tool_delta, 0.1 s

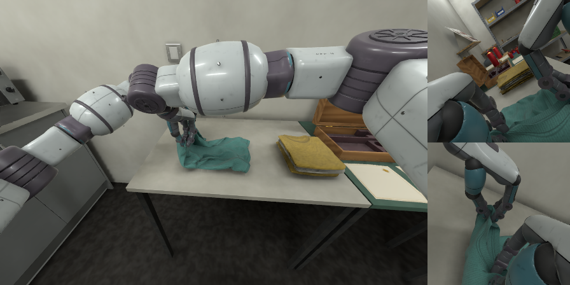R -112 312 450, 1 100 0, 46 0 89, 0, tips 26 52 152, 30 73 154, 5 58 153. L -116 310 598, 38 92 -1, -92 38 0, 0, tips 24 -51 151, 32 -70 155, 6 -66 153. Base. Head 3 35. Camera 443, 0 57 82, 100 0 0

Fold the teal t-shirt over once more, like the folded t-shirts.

R505497503500499498500t500526488i499482492m501493496 L499507500501500500500t502475489i497521491m501506496
